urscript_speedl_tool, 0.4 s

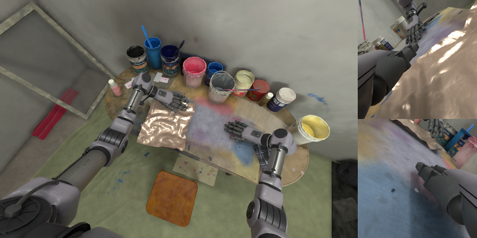R 336 777 238, -16 98 13, -78 -21 58, 31, tips 56 104 75, 30 144 96, 5 155 100, -20 145 97, -45 124 84. L -44 733 410, 30 95 -7, -92 31 24, 21, tips 56 -104 74, 30 -140 102, 5 -140 114, -20 -145 97, -45 -123 84. Base. Camera 1247, 0 91 42, 100 0 0

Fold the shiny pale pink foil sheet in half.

speedl(in_tool([0.000, 0.000, 0.000, 0.00, 0.00, 0.00]), a=5) # right
rq_move(213) # right
set_thumb([0.000, 0.000, 0.000]) # right
set_index([0.000, -0.002, 0.002]) # right
set_middle([0.000, -0.003, 0.000]) # right
set_ring([0.000, 0.000, 0.000]) # right
set_little([0.000, 0.000, 0.000]) # right
speedl(in_tool([0.004, -0.003, -0.004, 0.00, 0.00, 0.00]), a=5) # left
rq_move(181) # left
set_thumb([0.000, 0.000, 0.000]) # left
set_index([0.000, 0.000, 0.000]) # left
set_middle([0.000, -0.016, -0.016]) # left
set_ring([0.000, 0.000, 0.000]) # left
set_little([0.000, 0.000, 0.000]) # left
set_base([0.000, 0.000, 0.000])
